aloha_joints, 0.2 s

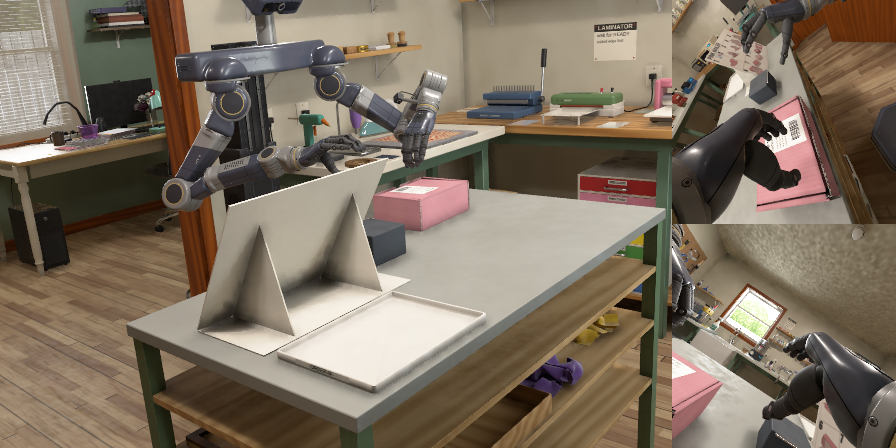R joints -56 -31 40 129 140 13 -122, 462 -147 1041, 84 20 -50, 49 11 86, 90, tips 15 -5 124, 21 100 126, 4 99 126, -12 100 122, -28 99 105. L joints 41 58 -56 94 82 -92 -39, 470 114 1000, 0 -2 -100, -18 98 -2, 62, tips 15 -11 124, 21 -85 125, 4 -90 125, -13 -91 122, -28 -95 107. Torso joints 590. Base. Camera 1645 -1496 1385, -66 70 -27, 74 66 -9
[0.712, 1.018, -0.980, 1.633, 1.425, -1.597, -0.672, 0.64, 0.015, -0.011, 0.124, 0.021, -0.085, 0.125, 0.004, -0.090, 0.125, -0.013, -0.091, 0.122, -0.028, -0.095, 0.107, -0.973, -0.538, 0.706, 2.244, 2.441, 0.219, -2.124, 0.94, 0.015, -0.005, 0.124, 0.021, 0.100, 0.126, 0.004, 0.099, 0.126, -0.012, 0.100, 0.122, -0.028, 0.099, 0.105, 0.590, 0.000, 0.000, 0.000]

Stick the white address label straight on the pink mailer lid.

[0.618, 0.983, -1.024, 1.606, 1.351, -1.503, -0.638, 0.56, 0.015, -0.015, 0.124, 0.021, -0.080, 0.125, 0.004, -0.085, 0.125, -0.013, -0.086, 0.122, -0.028, -0.092, 0.108, -0.974, -0.538, 0.706, 2.245, 2.441, 0.220, -2.124, 0.94, 0.015, -0.005, 0.124, 0.021, 0.099, 0.126, 0.004, 0.100, 0.126, -0.012, 0.100, 0.122, -0.028, 0.099, 0.105, 0.590, 0.000, 0.000, 0.000]
